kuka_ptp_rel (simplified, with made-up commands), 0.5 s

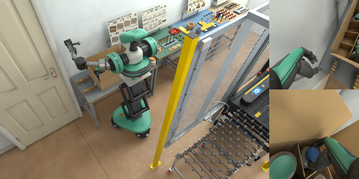R joints 54 -6 -94 68 28 -49 47, 392 229 121, 1 0 -100, 70 71 1, 51, tips 16 13 124, 24 79 126, 6 79 125, -10 43 56, -22 42 51. L joints 89 58 -82 67 94 -74 -22, 560 391 383, -22 13 -97, -84 48 26, 17, tips 15 -31 124, 24 -62 125, 6 -63 125, -10 -40 66, -21 -39 59. Torso joints 382. Base. Camera -1116 808 1765, 51 -37 -78, -58 -81 1

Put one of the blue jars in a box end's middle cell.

R: PTP_REL {A1 -0.03, A2 -0.04, A3 -0.01, A4 -0.10, A5 -0.02, A6 0.06, A7 -0.01}
R: GRIP(60.7)
R: SET_thumb({thumb_x 0.2, thumb_y -5.1, thumb_z 0.0})
R: SET_index({index_x 0.2, index_y 5.8, index_z 0.1})
R: SET_middle({middle_x 0.0, middle_y 6.6, middle_z 0.1})
R: SET_ring({ring_x 0.2, ring_y -2.8, ring_z 4.1})
R: SET_little({little_x -0.5, little_y -0.6, little_z 2.8})
L: GRIP(17.2)
